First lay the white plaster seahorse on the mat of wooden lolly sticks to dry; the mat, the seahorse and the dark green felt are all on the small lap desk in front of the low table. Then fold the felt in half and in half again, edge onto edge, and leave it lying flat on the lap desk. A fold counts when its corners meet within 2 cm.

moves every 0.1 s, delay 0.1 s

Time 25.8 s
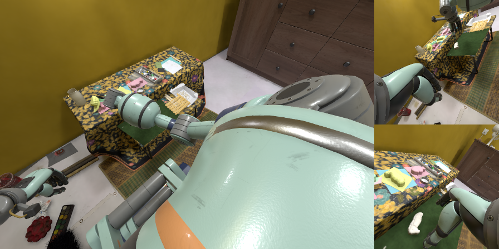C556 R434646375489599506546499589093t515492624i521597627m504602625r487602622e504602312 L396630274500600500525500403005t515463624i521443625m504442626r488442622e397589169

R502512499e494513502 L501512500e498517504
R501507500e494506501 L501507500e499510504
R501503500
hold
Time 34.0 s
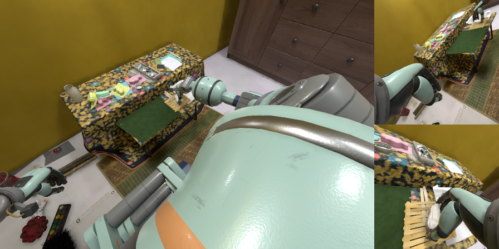C556 R490661411488599498483500599070t516506625i522596626m504586625r488585622e562595333 L396629275500600500525500403005t515463624i521443625m504442626r488442622e396590169

Rt500499500i499501500m500502500r500503500
Rt500494500i500505500m500507500r500506500
Rt500490500i500505500m500511500r500512500
Rt499492500i500505500
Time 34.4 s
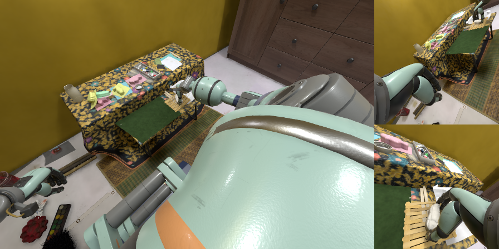C556 R490661411488599498483500599075t516504625i521598625m504589625r487588622e562595333 L396629275500600500525500403005t515463624i521443625m504442626r488442622e396590169

hold
Ri500499500
hold
R501494499i500499500
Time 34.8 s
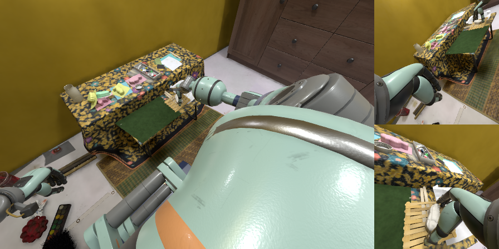C556 R490661411488599498483500599089t515496625i521601626m504598625r487598622e562595333 L396629275500600500525500403005t515463624i521443625m504442626r488442622e396590169

R501482499i500501499
R501474500
R501474501i500503498
R501482500i500504498
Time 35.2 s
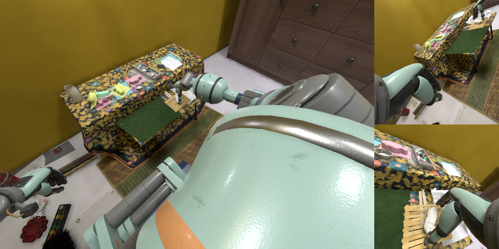C556 R490654411488599499483499599086t515496625i521595627m504598625r487598622e564593333 L396629275500600500525500403005t515463624i521443625m504442626r488442622e396590169

Ri500504498
Ri500504498
Ri501504498
Ri501504498
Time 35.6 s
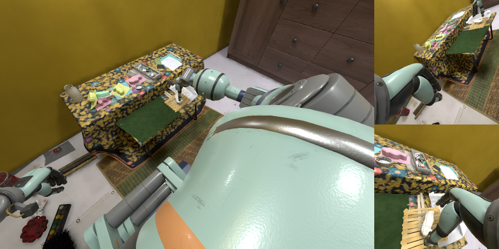C556 R490650411488599498484500599086t515496625i520595627m504598625r487598622e566592334 L396629275500600500525500403005t515463624i521443625m504442626r488442622e396590169

Ri500504498
Ri500504498
Ri500504498
R501502500i500504498
Ri500504498
Ri500505498
hold
R498500498t500501500i501508498m500498500r500498500
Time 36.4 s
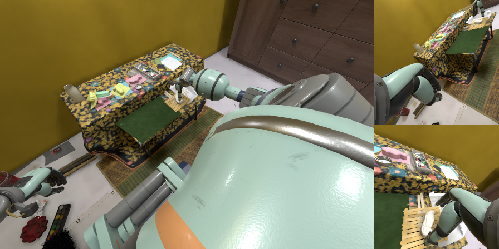C556 R490650411488599498483500599086t515496625i520595627m504598625r487598622e566592334 L396629275500600500525500403005t515463624i521443625m504442626r488442622e396590169

R491500491500497499500t500505500i501504498m500494500r500495500
R482500483501495498500t500508499i500498498m500491500r500492500
R472500474501492498500t500510500i500493499m500490500r500490500
R465499469502490497500t500510500m500489500r500489500
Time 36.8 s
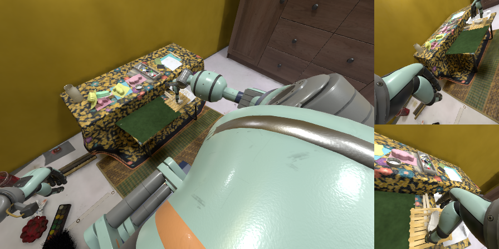C556 R485650406490600499479499598075t515502624i521595627m504590625r487592622e564593334 L396629275500600500525500403005t515463624i521443625m504442626r488442622e396590169

R462498466502489497500t500510500i500494499m500489500r500489500
R461498465502489497500t500510500i500492500m500490500r500490500
R461498465502489497500t500508500i500490500m500495500r500495500e473507500
R461499465502489496500t500503500i500490500m500497500r500497500e471506500
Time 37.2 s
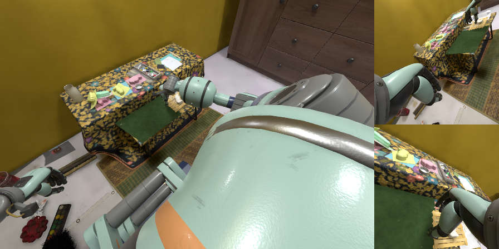C556 R469649392495600500464498593052t515515625i521586625m504577625r488578622e558596332 L396629275500600500525500403005t515463624i521443625m504442626r488442622e396590169

R461498465502488496500t500502500i500495500
R460499464502488497500i500495500
R461498464502489497500t500502500i500498500m500499500
R461499465502489497500t500508499i500495500m500497500
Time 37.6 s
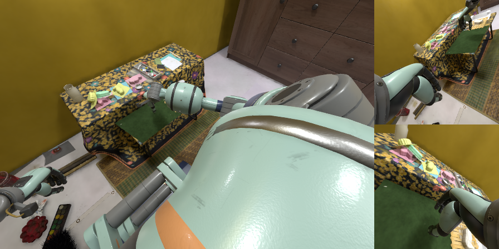C556 R452648378500600503448497586044t515517625i521577625m504575625r488576622e548599332 L396629275500600500525500403005t515463624i521443625m504442626r488442622e396590169

R461498465502489497500t500501500i500499500m501500500
R461499465502489497500m500501500
R462500465502489497500i500501500e461499493
R464503468501490497500t500498500
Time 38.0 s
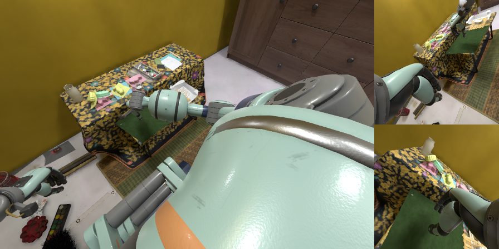C556 R435647363504600507435497576041t515520624i521575625m504575625r488576622e535601329 L396629275500600500525500403005t515463624i521443625m504442626r488442622e396590169

R473509476501494498500
R483513484
R493509493
R498503498
